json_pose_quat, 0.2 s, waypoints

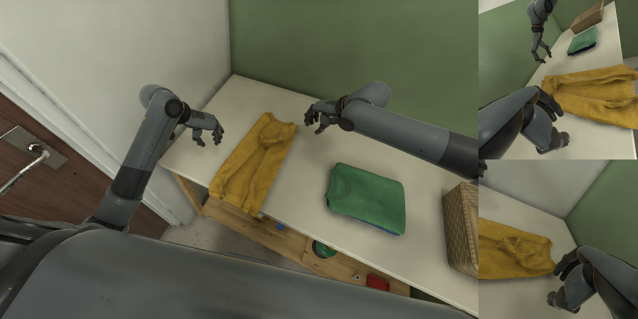R 633 -162 893, 0 0 -100, 82 57 0, 31, tips 17 23 124, 26 70 125, 6 70 125, -15 70 121. L 488 195 893, 0 0 -100, -50 86 0, 30, tips 17 -23 123, 26 -70 125, 6 -70 125, -15 -70 121. Base. Head 11 57. Camera 118 14 1401, 53 11 -84, 20 -98 0
{"right": {"position": [0.633, -0.162, 0.893], "rotation": [0.000, -0.462, -0.887, 0.000], "gripper": 0.031, "thumb": [0.017, 0.023, 0.124], "index": [0.026, 0.070, 0.125], "middle": [0.006, 0.070, 0.125], "ring": [-0.015, 0.070, 0.121]}, "left": {"position": [0.488, 0.195, 0.893], "rotation": [0.000, 0.261, -0.965, 0.000], "gripper": 0.030, "thumb": [0.017, -0.023, 0.123], "index": [0.026, -0.070, 0.125], "middle": [0.006, -0.070, 0.125], "ring": [-0.015, -0.070, 0.121]}, "base": [0.000, 0.000, 0.000], "head": [0.200, 1.002]}

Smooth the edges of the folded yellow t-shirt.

{"right": {"position": [0.633, -0.133, 0.888], "gripper": 0.029, "thumb": [0.017, 0.026, 0.123], "index": [0.026, 0.069, 0.124], "middle": [0.006, 0.069, 0.124], "ring": [-0.015, 0.069, 0.121]}, "left": {"gripper": 0.031, "thumb": [0.017, -0.023, 0.124], "index": [0.025, -0.070, 0.125], "ring": [-0.015, -0.071, 0.121]}}
